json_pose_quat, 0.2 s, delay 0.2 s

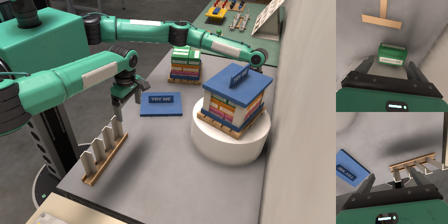R 452 31 191, -1 0 -100, 5 -100 0, 103. L 770 459 67, 4 -24 -97, 98 17 -1, 101. Base. Camera 935 -477 778, -40 64 -66, 85 53 0
{"right": {"position": [0.452, 0.031, 0.191], "rotation": [0.002, 1.000, 0.024, -0.004], "gripper": 0.103}, "left": {"position": [0.770, 0.459, 0.067], "rotation": [0.090, 0.638, 0.761, -0.080], "gripper": 0.101}, "base": [0.000, 0.000, 0.000]}

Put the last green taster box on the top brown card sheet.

{"right": {"position": [0.452, 0.030, 0.191]}, "left": {"position": [0.770, 0.459, 0.048], "rotation": [0.090, 0.638, 0.760, -0.079]}}
